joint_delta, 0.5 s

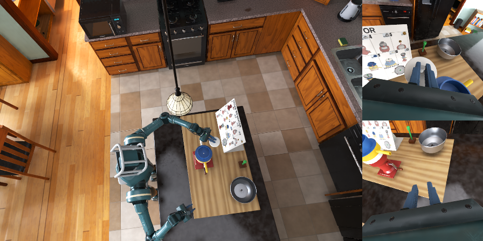R joints 13 62 23 127 -99 90 6, 422 -343 1218, 65 30 -70, 42 -91 0, 24. L joints 83 34 -63 80 -110 56 10, 684 125 1248, 70 -45 -56, -54 -84 -1, 12. Torso joints 508. Base. Camera 446 -385 2900, 0 41 -91, 99 -15 -7

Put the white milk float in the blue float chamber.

R501500499500500500501500 L493521483740373588758488 B500500500
